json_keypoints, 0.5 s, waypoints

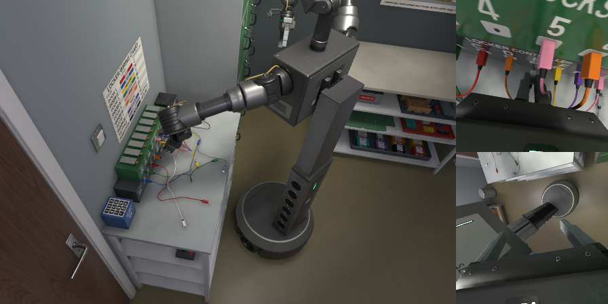R 317 -140 480, -34 44 -83, 59 -59 -55, 110. L 456 530 60, 44 33 -84, 60 -80 0, 11. Base. Camera -506 1051 1348, 44 -46 -77, -68 -73 5
{"right": {"points": [357.9, -192.4, 579.8, 278.4, -101.8, 515.7, 355.0, -178.6, 444.0]}, "left": {"points": [403.5, 490.0, 160.0, 465.1, 517.2, 59.5, 446.6, 541.8, 59.5]}, "base": [0.0, 0.0, 0.000]}

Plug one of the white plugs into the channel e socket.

{"right": {"points": [358.1, -192.4, 579.7, 278.6, -101.8, 515.7, 355.2, -178.6, 444.0]}, "left": {"points": [421.5, 503.9, 158.3, 479.8, 535.5, 57.8, 467.8, 551.5, 57.9]}, "base": [-0.1, 0.0, 0.000]}
